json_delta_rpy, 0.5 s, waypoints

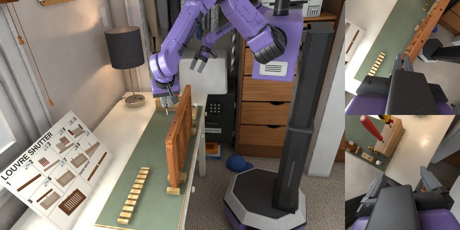R 532 -210 201, 32 50 -81, 76 -64 -10, 94. L 397 493 328, 26 -40 -88, -83 -55 1, 10. Base. Camera 5 1208 746, 40 -77 -50, -91 -41 -9

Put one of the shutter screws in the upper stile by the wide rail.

{"right": {"position": {"x": 0.1, "y": 0.0, "z": 0.2}}, "left": {"position": {"x": -56.3, "y": 102.2, "z": 5.7}, "rotation": {"roll": 2.1, "pitch": 1.5, "yaw": 21.5}, "grip": 0.00}}
